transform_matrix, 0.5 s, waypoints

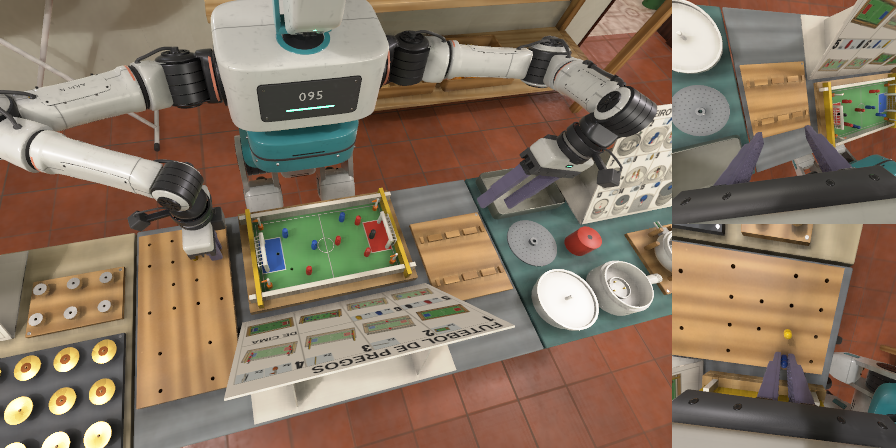R 334 -248 18, 0 0 -100, -100 1 0, 12. L 390 363 139, 0 -34 -94, 0 -94 34, 76. Base. Camera 672 -116 747, -43 18 -89, 23 97 8
right matrix: -0.006 -1.000 0.002 0.334 -1.000 0.006 -0.002 -0.248 0.001 -0.002 -1.000 0.018; gripper: 0.012
left matrix: 1.000 0.002 0.004 0.390 0.003 -0.941 -0.338 0.363 0.003 0.338 -0.941 0.139; gripper: 0.076
base: 0.000 0.000 0.000

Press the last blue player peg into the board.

right matrix: -0.006 -1.000 0.002 0.334 -1.000 0.006 -0.002 -0.248 0.002 -0.002 -1.000 0.052; gripper: 0.000
